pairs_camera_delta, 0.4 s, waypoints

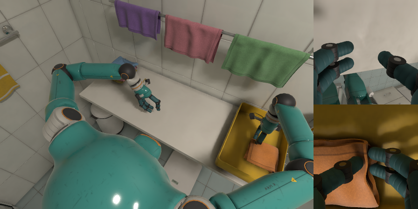R 471 167 832, -5 74 67, 56 -53 64, 6, tips 0 -12 142, 12 11 144, -12 12 144. L -14 19 887, 48 67 57, 78 -3 -62, 30, tips 0 24 146, 12 -23 147, -12 -23 147. Base. Camera 1667, -2 -61 -79

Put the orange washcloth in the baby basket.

R: position x=+1 y=-1 z=+1 rotation rx=-1.0 ry=-0.7 rz=+0.5 grip=-6 thumb thumb_x=+0 thumb_y=+5 thumb_z=-2 index index_x=+0 index_y=-5 index_z=-1 middle middle_x=+0 middle_y=-5 middle_z=+0 | L: position x=+0 y=+0 z=+0 grip=-1 thumb thumb_x=+0 thumb_y=+0 thumb_z=+0 index index_x=+0 index_y=+0 index_z=+0 middle middle_x=+0 middle_y=+0 middle_z=+0 | base forward=+0 left=+0 turn_left=+0.0
